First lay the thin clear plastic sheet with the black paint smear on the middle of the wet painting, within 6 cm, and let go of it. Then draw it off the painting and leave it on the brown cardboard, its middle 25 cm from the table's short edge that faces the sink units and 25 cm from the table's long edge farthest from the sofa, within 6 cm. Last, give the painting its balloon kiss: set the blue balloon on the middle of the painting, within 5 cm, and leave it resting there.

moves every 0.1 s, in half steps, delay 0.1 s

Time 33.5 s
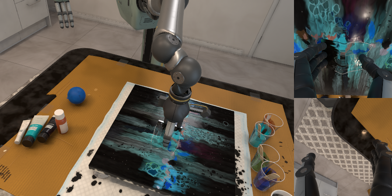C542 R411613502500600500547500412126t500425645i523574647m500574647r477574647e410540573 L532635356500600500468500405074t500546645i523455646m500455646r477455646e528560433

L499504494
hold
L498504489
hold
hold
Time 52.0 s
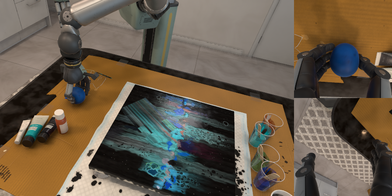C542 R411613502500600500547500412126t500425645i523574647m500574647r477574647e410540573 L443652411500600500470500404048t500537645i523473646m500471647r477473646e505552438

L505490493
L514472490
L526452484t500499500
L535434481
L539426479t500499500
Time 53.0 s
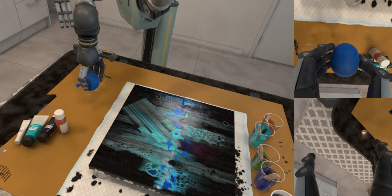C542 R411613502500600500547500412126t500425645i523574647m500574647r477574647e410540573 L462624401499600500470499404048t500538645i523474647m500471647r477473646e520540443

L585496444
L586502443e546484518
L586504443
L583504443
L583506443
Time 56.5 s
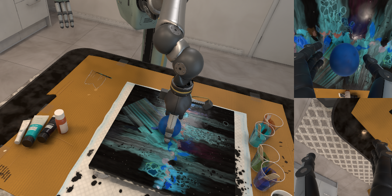C542 R411613502500600500547500412126t500425645i523574647m500574647r477574647e410540573 L532630358500600500471500404094t500557645i523445647m500445646r477445647e529555435

hold
hold
hold
hold
hold
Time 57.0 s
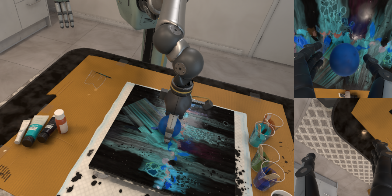C542 R411613502500600500547500412126t500425645i523574647m500574647r477574647e410540573 L532630358500600500471500404095t500557645i523445647m500445646r477445647e529555435

L497498493
L498484496
L497468498
L497452501
L496444509
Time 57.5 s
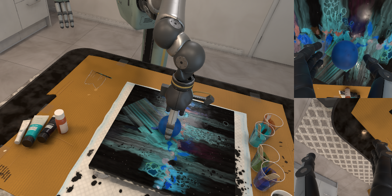C542 R411613502500600500547500412126t500425645i523574647m500574647r477574647e410540573 L532623359500600500471500404095t500557645i523445647m500445646r477445647e527552437

L493444531
L488454555
L488470574
L485480585
L483484588e582440581
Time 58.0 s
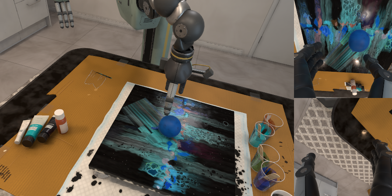C542 R411613502500600500547500412126t500425645i523574647m500574647r477574647e410540573 L530611373500600499471499404095t500557645i523445647m500445646r477445647e535539446

L482486590e574448583
L481488587
L482488578
L487490561
L491494540
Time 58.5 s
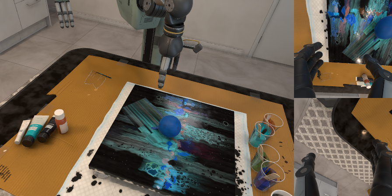C542 R411613502500600500547500412126t500425645i523574647m500574647r477574647e410540573 L526606397500600499471499404095t500557645i523445647m500445646r477445647e553530462

L494500515
hold
hold
hold
hold
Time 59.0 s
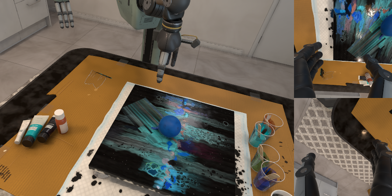C542 R411613502500600500547500412126t500425645i523574647m500574647r477574647e410540573 L525606401500600500471500404095t500557645i523445647m500445646r477445647e556529466

hold
hold
hold
L498504496
hold
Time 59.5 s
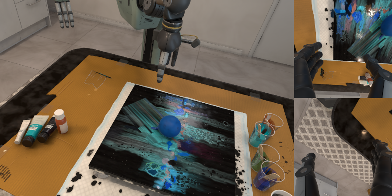C542 R411613502500600500547500412126t500425645i523574647m500574647r477574647e410540573 L525605401500600500471500404095t500557645i523445647m500445646r477445647e556529466

hold
hold
hold
hold
hold
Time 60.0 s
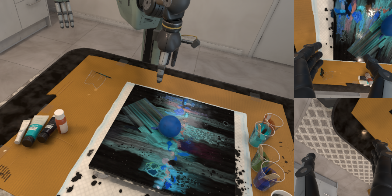C542 R411613502500600500547500412126t500425645i523574647m500574647r477574647e410540573 L525606401500600500471500404095t500557645i523445647m500445646r477445647e556529466

hold
hold
hold
hold
hold
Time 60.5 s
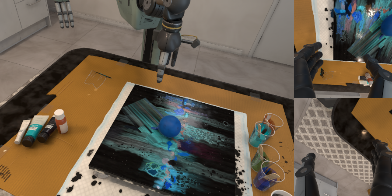C542 R411613502500600500547500412126t500425645i523574647m500574647r477574647e410540573 L525606401500600500471500404095t500557645i523445647m500445646r477445647e556529466

done
